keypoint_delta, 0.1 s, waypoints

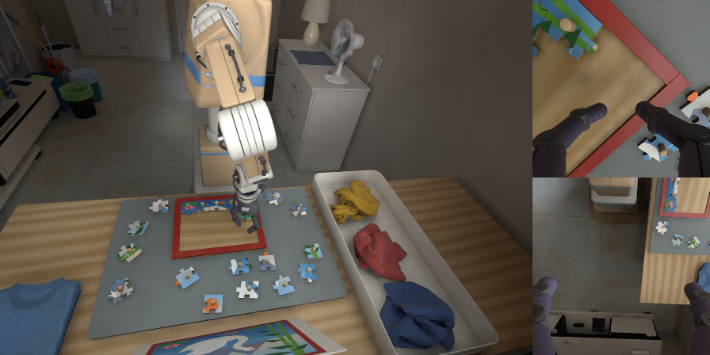R -390 190 858, 0 100 0, 19 0 -98, 126, tips 0 -74 146, 0 74 147. L 0 730 546, 0 100 0, 82 0 -57, 28, tips 0 23 146, 0 -22 147. Base. Camera 805, 7 68 73, 100 -10 0

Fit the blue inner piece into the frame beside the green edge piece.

R501500501500500499500499499 L500500478498501504504501497t500499500i500500500 B500500500
